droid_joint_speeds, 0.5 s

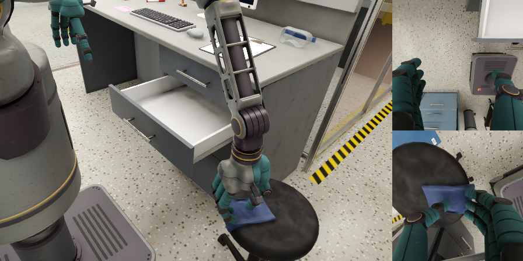R joints -11 83 -57 110 -72 -36 -79, 527 -433 600, 8 -4 -100, -86 50 -9, 42, tips 0 -36 233, 37 33 235, 0 34 235, -37 33 235. L joints 12 23 -26 129 -19 20 71, 419 479 881, 0 0 -100, 0 -100 0, 202, tips 0 120 232, 37 -117 234, 0 -117 234, -37 -117 234. Torso joints 112. Camera 11 -722 1324, 56 57 -60, 74 -67 6

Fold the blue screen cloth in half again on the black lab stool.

[-0.27, 0.40, 0.02, 0.46, 1.39, -0.48, -0.85, 0.80, 0.000, 0.000, 0.000, 0.000, 0.000, 0.000, 0.000, 0.000, 0.000, 0.000, 0.000, 0.000, 0.00, 0.00, 0.00, 0.00, 0.00, 0.00, 0.00, 0.00, 0.000, 0.000, 0.000, 0.000, 0.000, 0.000, 0.000, 0.000, 0.000, 0.000, 0.000, 0.000, -0.001]
